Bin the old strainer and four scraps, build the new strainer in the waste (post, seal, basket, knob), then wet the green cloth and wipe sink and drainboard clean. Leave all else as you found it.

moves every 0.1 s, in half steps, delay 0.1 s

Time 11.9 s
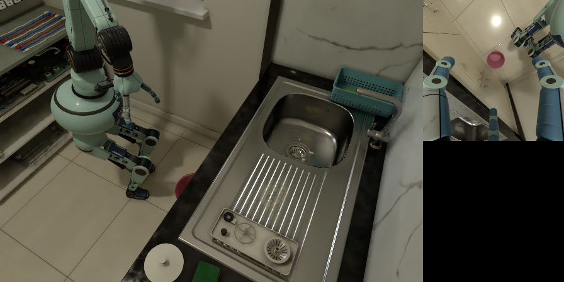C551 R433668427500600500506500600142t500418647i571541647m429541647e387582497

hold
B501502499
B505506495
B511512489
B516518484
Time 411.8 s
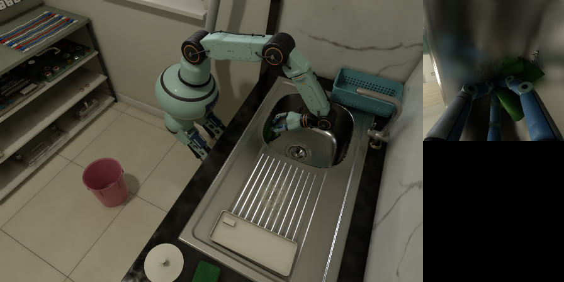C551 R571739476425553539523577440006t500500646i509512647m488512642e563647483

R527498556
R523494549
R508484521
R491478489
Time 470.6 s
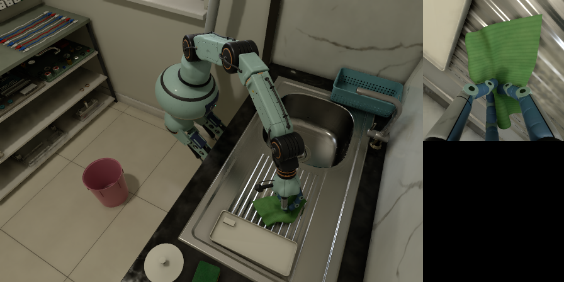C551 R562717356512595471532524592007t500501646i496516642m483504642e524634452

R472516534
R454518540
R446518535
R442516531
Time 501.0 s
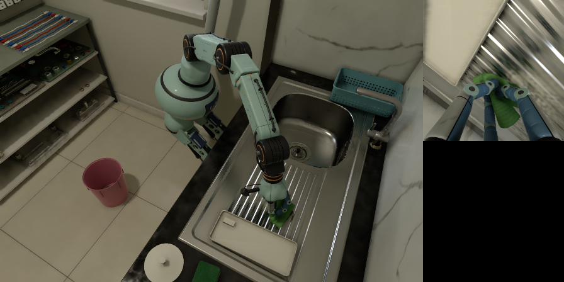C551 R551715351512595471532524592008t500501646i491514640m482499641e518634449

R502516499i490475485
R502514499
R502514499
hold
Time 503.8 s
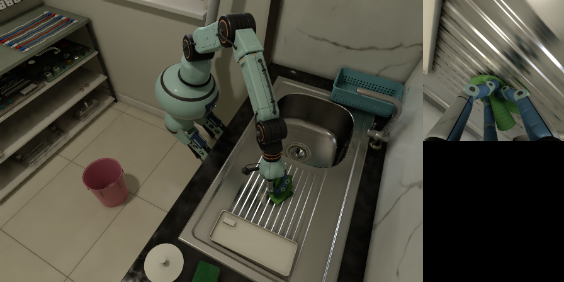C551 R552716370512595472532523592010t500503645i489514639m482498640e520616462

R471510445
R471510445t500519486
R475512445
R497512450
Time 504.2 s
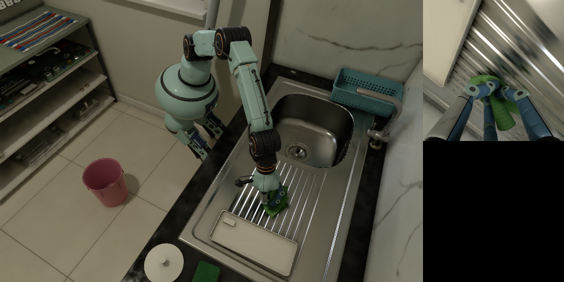C551 R546716359512595472532523592011t500503644i488514639m482498640e517623455

R519514455
R527514467
R524512478
R516510488
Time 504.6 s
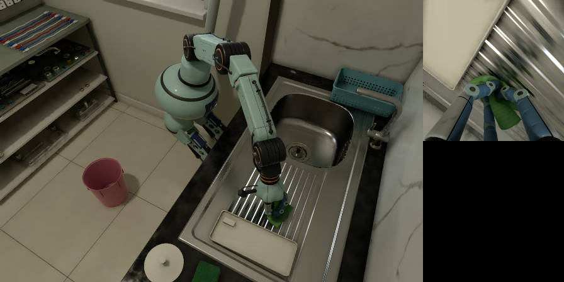C551 R549716351512595472532523592011t500504644i488514639m482497640e517634449

hold
hold
hold
R490512511
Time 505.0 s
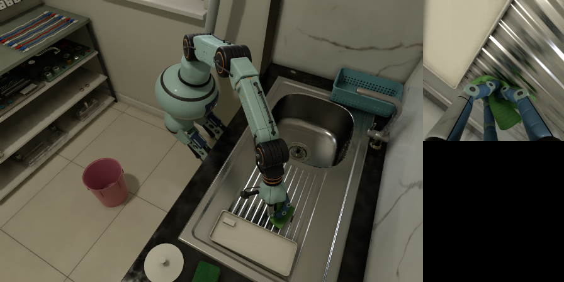C551 R551716350512595471532524592011t500504644i488514639m482497640e518636448

R476512522
R460512538
R459510551
R473510563
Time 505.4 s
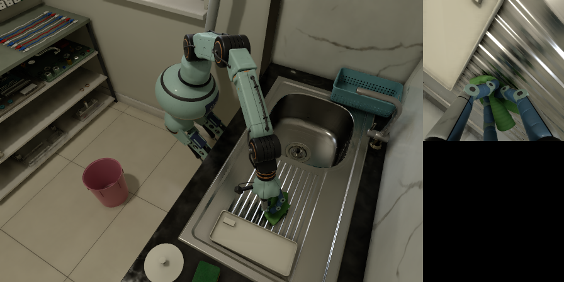C551 R545716356512595471532524592011t500504644i488514638m482497640e516628452

R498508565
R517508567
R526506566
R532506567
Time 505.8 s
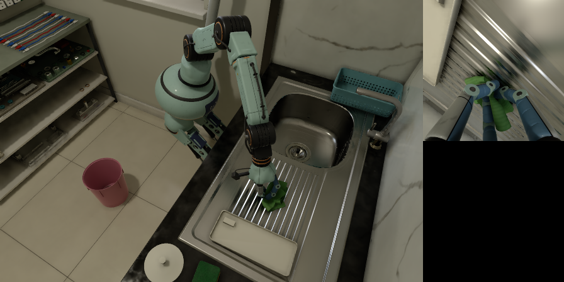C551 R546717369512595471532524592011t500504644i487513638m482495639e516617460

R534504566
R539504560
R545504550
R555502525
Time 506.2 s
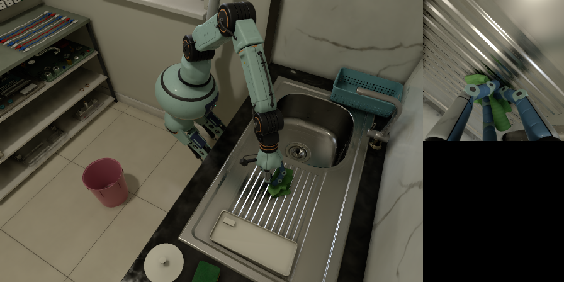C551 R553717382512595471532524592011t500504644i487513638m482494639e520610468

R564504498
R564504475
R554504458
R526504447
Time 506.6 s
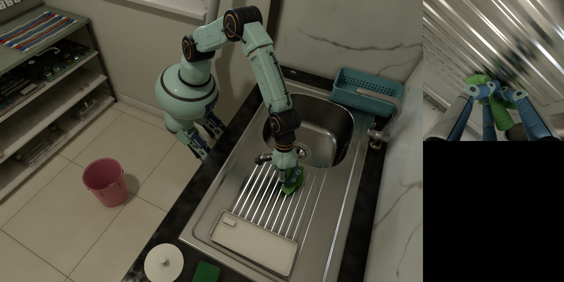C551 R566717381511595471532524592012t500504644i487513638m482495639e525613467

R500506439
R482506436
R474508434
R467508431
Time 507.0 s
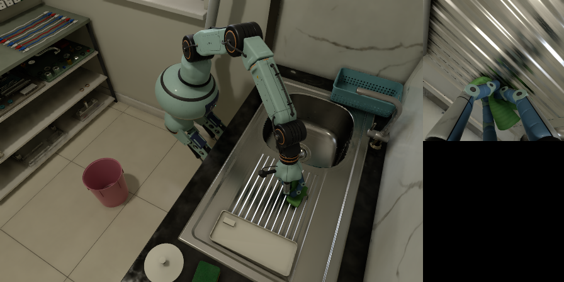C551 R566717368512595472532524592012t500505644i487513638m483495639e526623460

R467508431
R465508432
R462508441
R463506474
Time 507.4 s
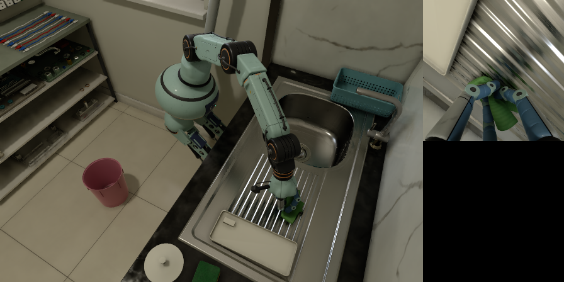C551 R559717354512595472532523592012t500505643i487513638m483495639e522634451

R467506511
R490506541
R515504559
R527504568
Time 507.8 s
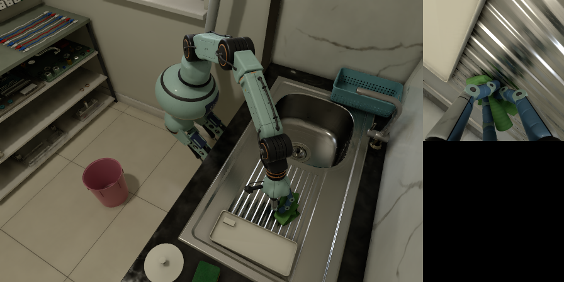C551 R555717357512595471532524592012t500505644i486513637m483494639e520631452

R534504563
R535504565
R534504566
R533504565
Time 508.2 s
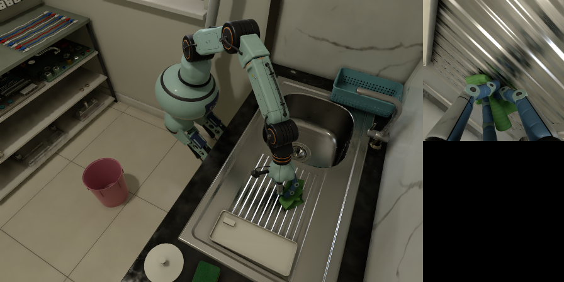C551 R562717371512595471532524592012t500505644i486513637m483494639e523620460

R535504565
R535502565
R535500568
R534500566
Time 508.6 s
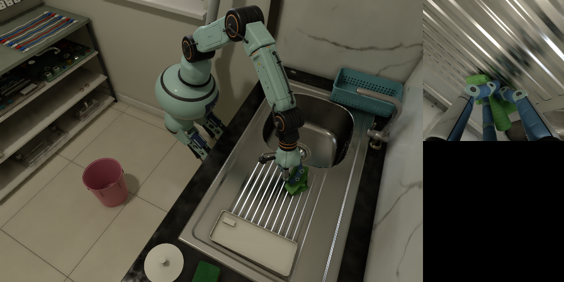C551 R569717385512595471532524592012t500505644i486513637m483494639e527614468

R533502562t500515489i497478491m517506495
R527502547t500509494i504482498m510510500
R518504533t500506497i508484502m505513503
R509504518t500508495i505483499m508511501
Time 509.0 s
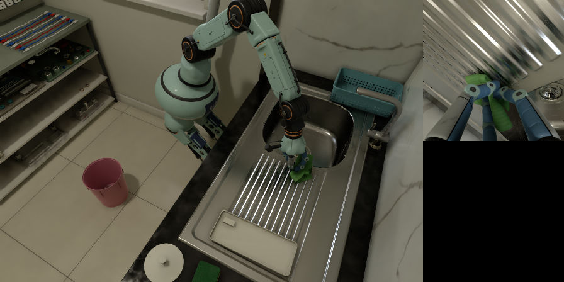C551 R575717397512595471532524592012t500505644i487513638m482494639e529609475

R504504507t500511493i502481497m512509499
Rt500513491i500479494m515508497
Rt500515489i497478491m517506495
Rt500517487i495477489m519505493
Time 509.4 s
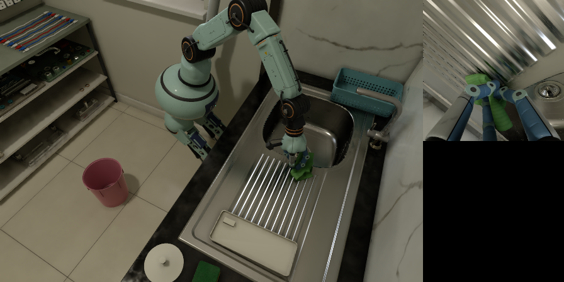C551 R576717398512595471532524592012t500505644i486513638m482494640e529608476

Ri494476488m521504492
Rt500517487
R499498498501500502500
R499490498504500502500m520505493
